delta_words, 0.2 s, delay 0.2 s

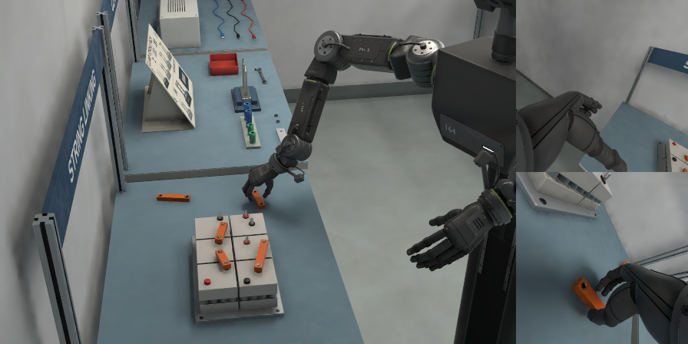R -22 1091 1702, -13 95 28, -96 -5 -27, 30, tips 13 18 105, 20 61 105, 5 61 105, -8 34 55, -17 33 50. L 279 716 970, -63 64 45, 53 -6 84, 81, tips 13 10 103, 18 -89 104, 3 -89 105, -11 -90 102, -24 -88 86. Base. Camera 1112, -1 51 86, 100 2 0

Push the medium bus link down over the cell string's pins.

R down 7 tipaway 0 close 16t500509499i500493500m500492500r500500500l500500499 L right 0 B500500500
